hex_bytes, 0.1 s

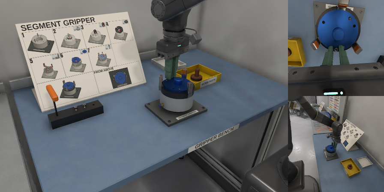R 94 341 721, 0 100 0, -72 0 -69, 15. Base. Camera 459, 1 51 86, 100 -1 0

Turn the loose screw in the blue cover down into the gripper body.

800800800800800800FFF800800800
